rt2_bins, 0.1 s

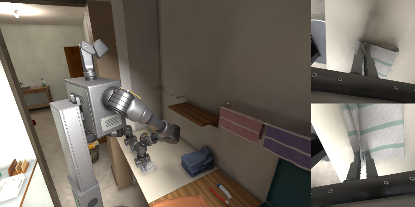R 275 -117 21, 10 2 -99, 94 -32 9, 13. L 371 157 24, 10 -4 -99, 94 -32 11, 7. Base. Camera -294 -867 874, 66 68 -33, 71 -71 -5

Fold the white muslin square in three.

0 127 129 128 126 127 128 213 126 128 128 127 127 128 218 128 128 128
